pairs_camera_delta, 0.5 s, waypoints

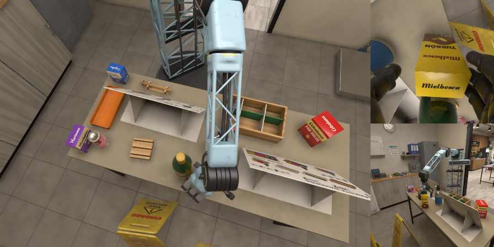R 68 215 826, -9 27 96, -69 68 -26, 106, tips 0 -65 176, 30 63 178, 0 64 178, -30 64 178. Camera 1003, -4 -38 -92

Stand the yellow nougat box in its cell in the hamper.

position x=-16 y=+4 z=-3 rotation rx=+0.0 ry=+0.4 rz=+0.9 grip=-1 thumb thumb_x=+0 thumb_y=-1 thumb_z=+0 index index_x=+0 index_y=+0 index_z=+0 middle middle_x=+0 middle_y=-1 middle_z=+1 ring ring_x=+0 ring_y=-1 ring_z=+0
